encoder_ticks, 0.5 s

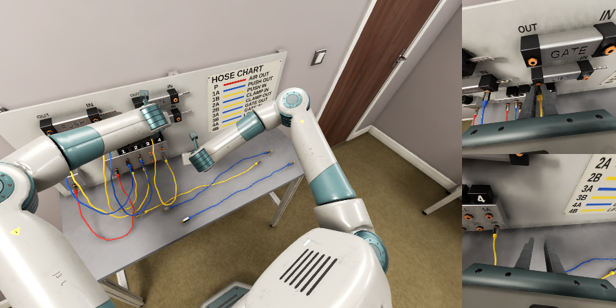R joints 109 19 -120 111 -126 78 -63, 707 -108 129, 68 -20 -70, -27 -96 0, 27. L joints 119 18 -113 94 -108 64 -98, 781 54 288, 69 0 -72, -1 -100 0, 14. Torso joints 681. Base. Camera 111 124 868, 54 -38 -75, -52 -85 6
3290,2266,679,3312,615,2930,1331,27,3403,2258,766,3116,822,2779,931,14,681,0,0,2048

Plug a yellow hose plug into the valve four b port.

3287,2266,678,3304,616,2926,1327,27,3389,2250,766,3077,820,2763,906,0,681,0,0,2048
